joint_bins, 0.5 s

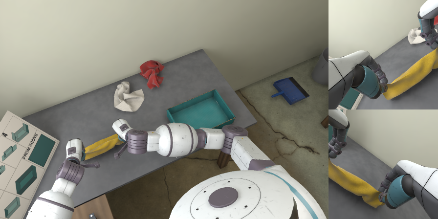R joints 74 21 -61 112 6 -89 62, 729 65 831, 22 1 -98, 98 3 22, 0, tips 22 51 152, 30 69 154, 6 69 154. L joints 72 61 -54 116 32 -54 49, 745 270 832, 22 -4 -98, -96 16 -22, 0, tips 22 -52 152, 29 -69 154, 6 -65 152. Torso joints 401. Base. Camera 112 144 2007, 46 -24 -85, -51 -86 -4

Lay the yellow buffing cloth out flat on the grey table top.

113 134 112 144 92 132 143 0 128 128 128 128 128 128 128 128 128 94 141 136 146 80 149 162 1 128 128 128 128 128 128 128 128 128 128 128 128 128
